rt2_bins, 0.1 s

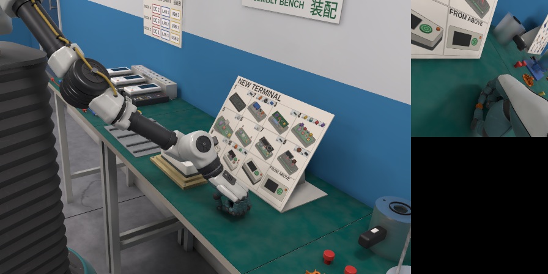R 229 -751 -7, 0 0 -100, 33 -94 0, 2, tips 18 34 106, 19 57 108, 7 44 73, -10 40 65, -21 39 59. Base. Camera -566 -1193 625, 75 51 -41, 58 -81 5

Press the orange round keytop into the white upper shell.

0 129 128 130 128 128 128 254 128 128 128 128 128 128 128 128 128 128 128 128 129 128 127 128 128 128
